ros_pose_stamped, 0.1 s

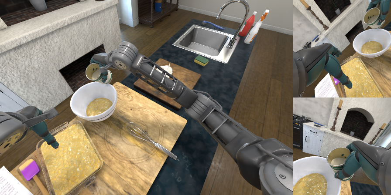R 703 -182 257, 28 25 -93, 96 0 29, 66, tips 15 6 125, 21 87 126, 3 88 125, -13 84 121. L 538 71 290, 0 0 -100, -100 0 0, 96, tips 15 12 123, 21 -106 124, 4 -106 125, -13 -107 122. Base. Head -41 53. Camera 216 -49 670, 46 -40 -80, -66 -75 0
right_pose: {position: {x: 0.7033, y: -0.1819, z: 0.2567}, orientation: {x: 0.680, y: 0.708, z: 0.192, w: 0.016}}
right_gripper: {position: 0.0665}
right_thumb: {thumb_x: 0.0148, thumb_y: 0.0062, thumb_z: 0.1247}
right_index: {index_x: 0.0206, index_y: 0.0874, index_z: 0.1256}
right_middle: {middle_x: 0.0035, middle_y: 0.0880, middle_z: 0.1252}
right_ring: {ring_x: -0.0131, ring_y: 0.0838, ring_z: 0.1212}
left_pose: {position: {x: 0.5379, y: 0.0710, z: 0.2904}, orientation: {x: 0.707, y: -0.707, z: 0.000, w: 0.000}}
left_gripper: {position: 0.0960}
left_thumb: {thumb_x: 0.0151, thumb_y: 0.0120, thumb_z: 0.1231}
left_index: {index_x: 0.0211, index_y: -0.1057, index_z: 0.1242}
left_middle: {middle_x: 0.0040, middle_y: -0.1062, middle_z: 0.1253}
left_ring: {ring_x: -0.0125, ring_y: -0.1069, ring_z: 0.1216}
base: {forward: 0.0000, left: 0.0000, turn_left: 0.000}
head: {pan: -0.721, tilt: 0.919}

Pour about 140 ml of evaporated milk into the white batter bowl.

right_pose: {position: {x: 0.7004, y: -0.1822, z: 0.2559}, orientation: {x: 0.672, y: 0.717, z: 0.168, w: 0.076}}
right_gripper: {position: 0.0517}
right_thumb: {thumb_x: 0.0154, thumb_y: 0.0356, thumb_z: 0.1208}
right_index: {index_x: 0.0201, index_y: 0.0692, index_z: 0.1245}
right_middle: {middle_x: 0.0039, middle_y: 0.0797, middle_z: 0.1242}
right_ring: {ring_x: -0.0127, ring_y: 0.0809, ring_z: 0.1213}
base: {forward: -0.0001, left: 0.0000, turn_left: 0.000}
